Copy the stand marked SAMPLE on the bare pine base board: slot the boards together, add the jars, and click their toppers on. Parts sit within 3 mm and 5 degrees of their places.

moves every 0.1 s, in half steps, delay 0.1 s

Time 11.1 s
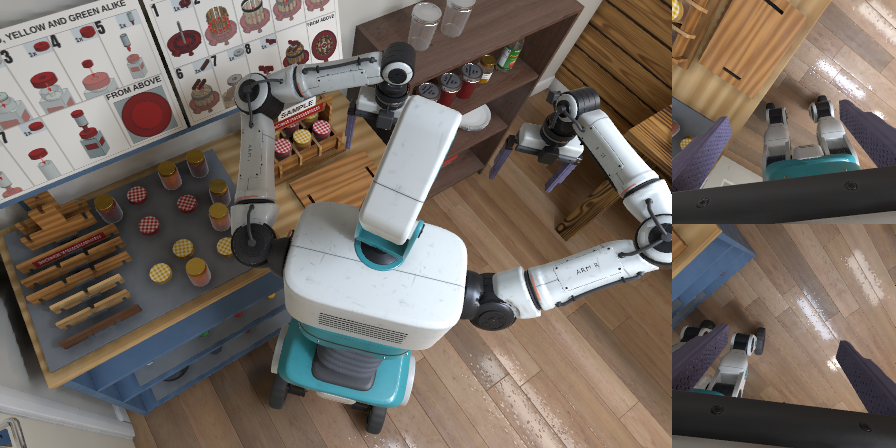C561 R623727414500600500599500483128e649664347 L533718420500600500599500483128e463683420

B500500545
R502500498 B500500534
B500500522
R502500498 L502500500
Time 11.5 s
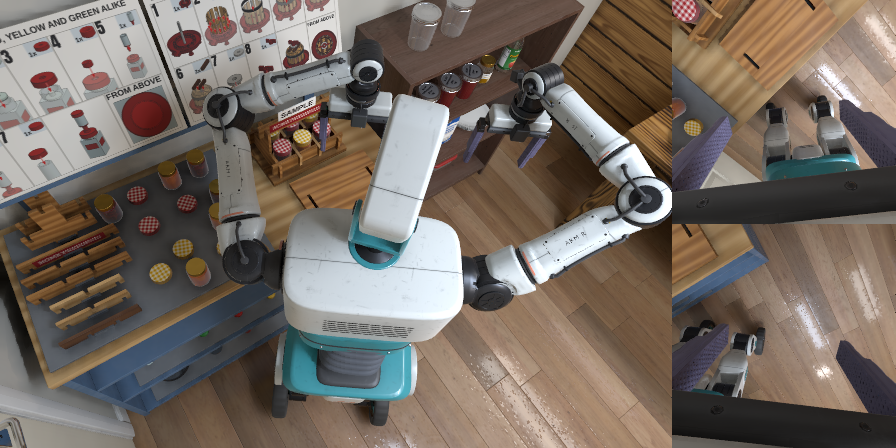C561 R612727425500600500600500496128e646664360 L521718420500600500600500496128e454683412

R502500498
hold
hold
L500500500
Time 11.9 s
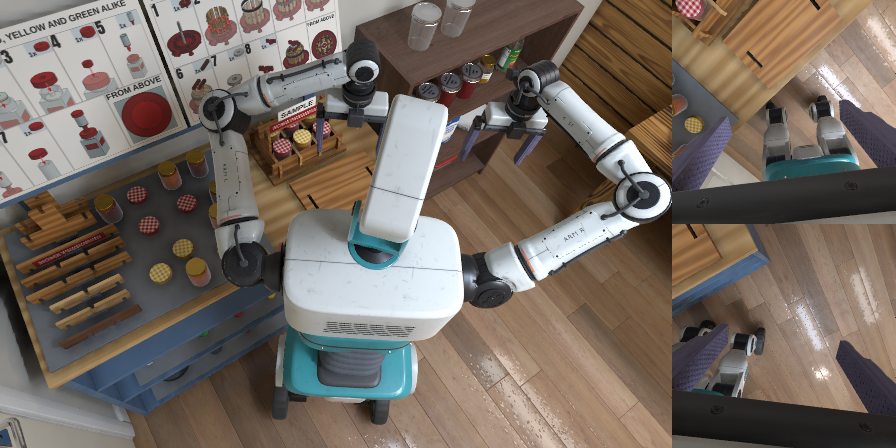C561 R611727425500600500600500496128e647664359 L521718420500600500600500496128e454683412

hold
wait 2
R500490500e500490500 L500490500e500490500
R500478500e500478500 L500478500e500478500
R500472500e500472500 L500472500e500472500
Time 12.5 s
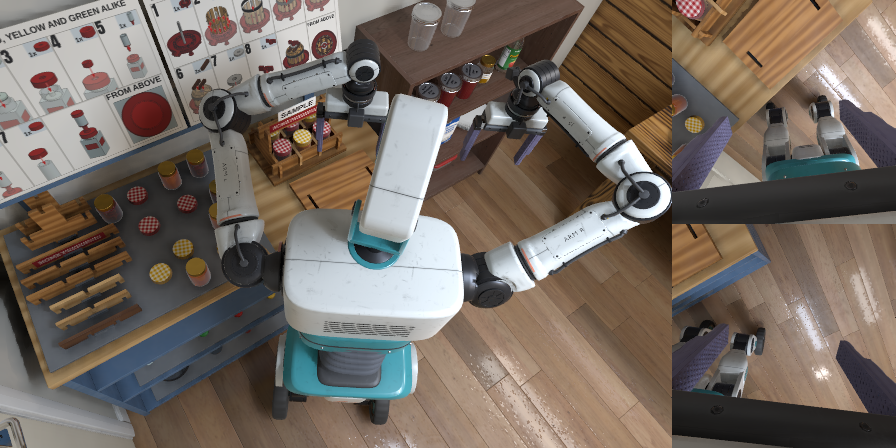C561 R611726425500600500600500496128e647662359 L521717420500600500600500496128e454681412

R500480500e500478500 L500480500e500480500
hold
hold
hold
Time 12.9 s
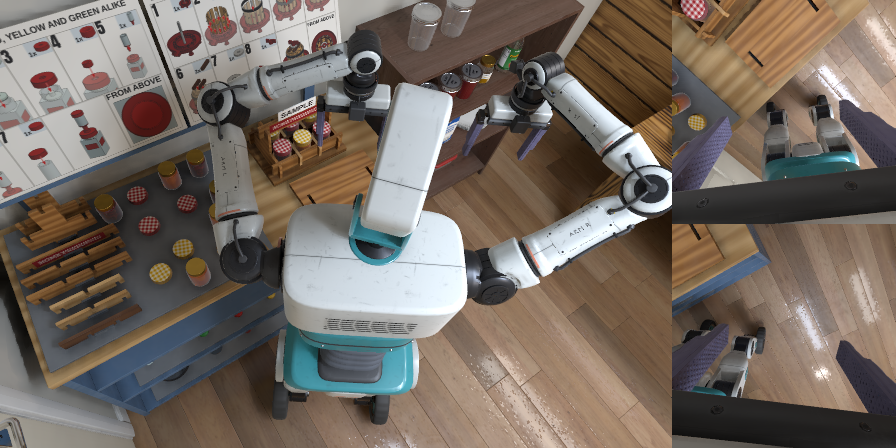C561 R611722425500600500600500497128e647659359 L521713420500600500600500496128e454679412

hold
R510510485500504500500 L499510506502496500500e495492495
R522522470500508500500 L501524512506490501500e489482491
R534536454500512500500 L506538519510486503500e488476486
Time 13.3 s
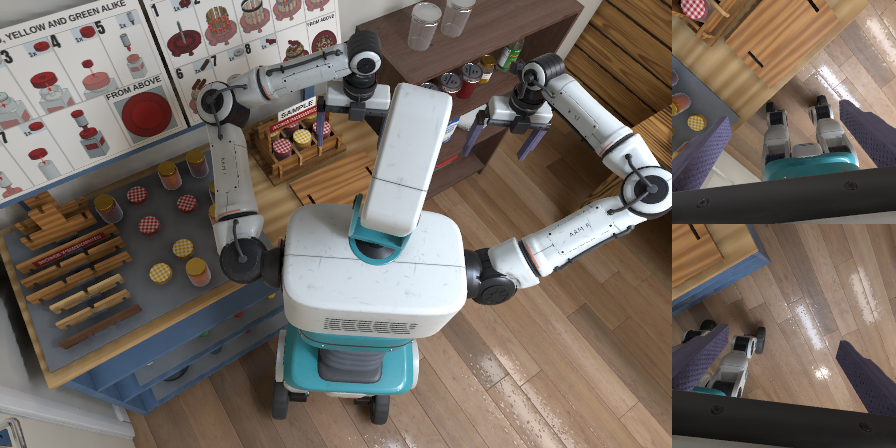C561 R613724423500600500600500494128e649661356 L521715421500600501600500499128e453677411

R544544441500516500500 L507546525512482503500e492472485
R546548435500518500500 L505550529512480503500e496478487
R546548437498516500500 L505548529512480503500
R546548439498516500500 L505550529514480504500
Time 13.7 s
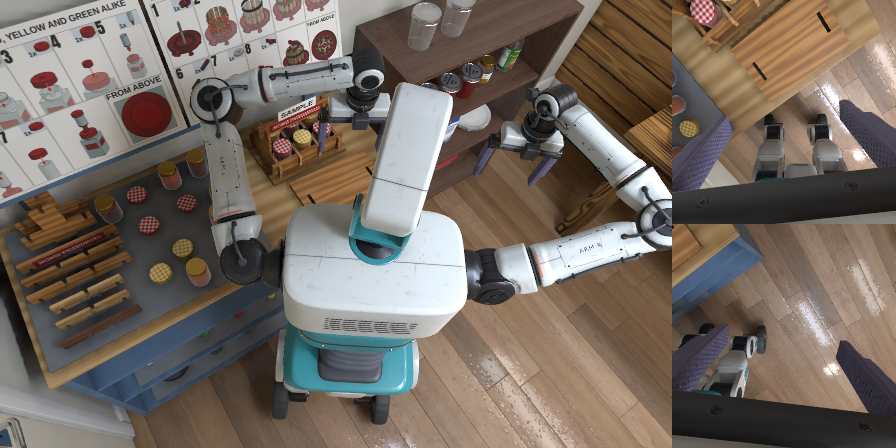C561 R623735409500600501598500481128e660676344 L522726427495599510599503514128e452673409

R543546443498516500500 L505550527512480501500
R529532459498512500500 L504534519508486501500
R517516478498506498500 L501516510504494500500
R512508487498504498500 L497510506504496500500
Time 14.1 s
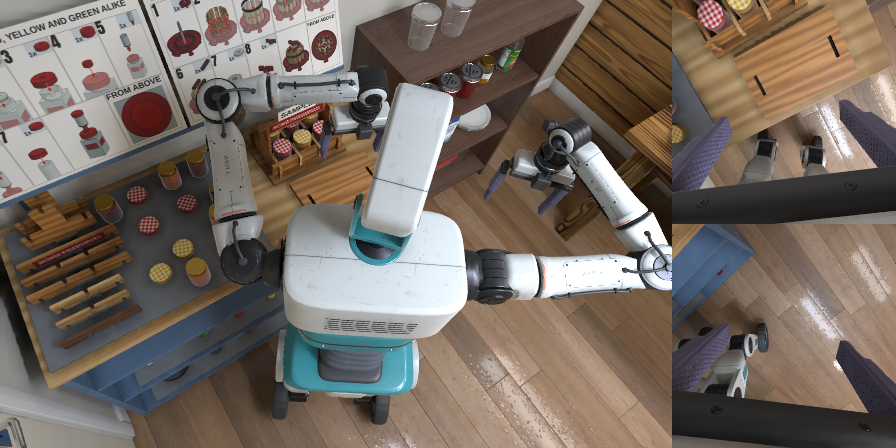C561 R629742401499600501596501473128e667697338 L523734431493599516597503525128e454675410

R510508487 L498510504
R510510487498502500500 L501510504502498500500
R507510491 L501510506502496500500
R507510491498504498500e500530500 L499510506502496500500e502500500
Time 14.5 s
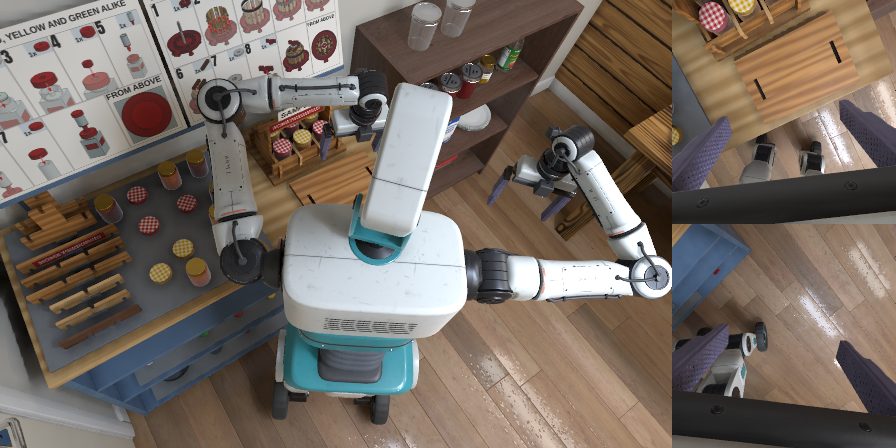C561 R631744398499600500596501471128e668707339 L523736432492598517596503527128e454676411

R509508489500504498500e500528496 L500508504502496500500e500500500
R510510487500504500500e499522490 L501508504502496500500
R508510487e500510484 L501510504502496502500
R510510487500504500500e500504480 L501512506504496502500
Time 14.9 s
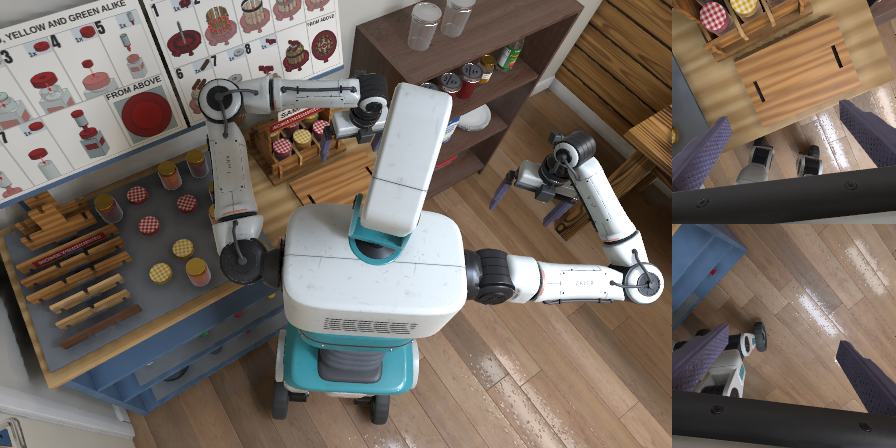C561 R633746395500600500595500469128e667712337 L523738433491598518595503530128e455676411

R514514482500506500500e499510472 L501516508504494500500
R519516476498506500500 L501520510504492500500
R521516474500506500500e496516463 L501520510506492501500
R519518474500508500500 L501522510506492501500
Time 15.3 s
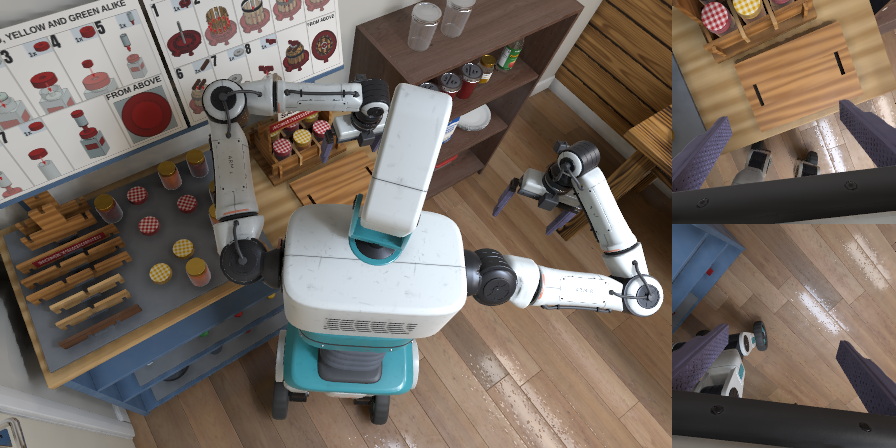C561 R636749391500600500594500465128e667715330 L523742435489597521594503535128e456677412

R524524467498510498500e494520453 L501526512506490503500
R536536454500512498500e482530431 L503538523510486503500
R546546441500514500500 L505548529512482503500
R548546437500516500500e466542413 L503552529512480503500
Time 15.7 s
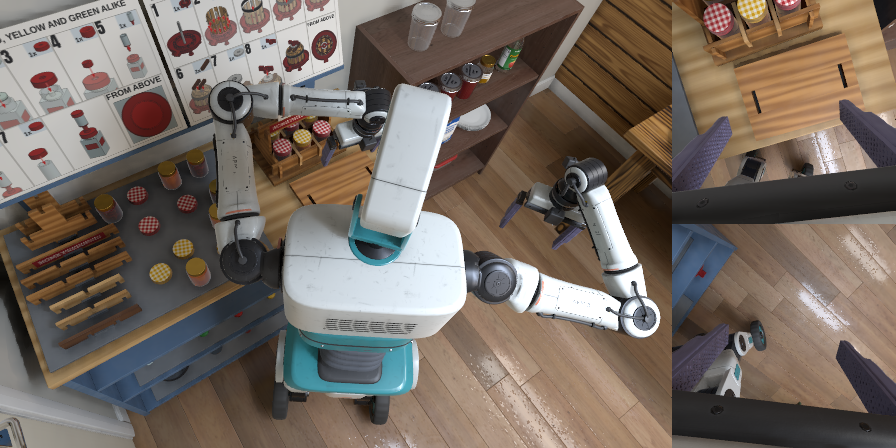C561 R643755382500600500590500457128e663722316 L524749439485596525590502544128e460679414

R543540443498516500500 L503550527512482503500
R532532454498514500500 L502538520510486501500
R522522468500508500500 L503524512506490501500
R510512485
